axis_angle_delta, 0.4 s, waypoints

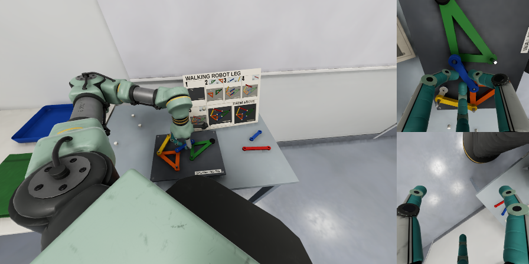R 384 -303 349, 0 0 -100, 56 83 0, 142, tips 0 -82 147, 71 41 147, -71 41 147. L 347 285 89, 0 0 -100, -42 -91 0, 20, tips 0 20 146, 15 -9 145, -14 -8 145. Base. Head 33 50. Camera 90 42 582, 54 35 -76, 54 -84 0

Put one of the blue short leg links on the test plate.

right position: 0.0 0.0 0.0; rotation: -0.25 0.42 0.87 0.6
left position: 0.1 0.0 -1.2; rotation: -0.20 -0.10 0.97 0.7; gripper: 1.6; thumb: 0.0 -0.2 -0.1; index: -0.1 0.1 0.0; middle: 0.0 0.0 -0.1
base: 0.0 0.0 0.0
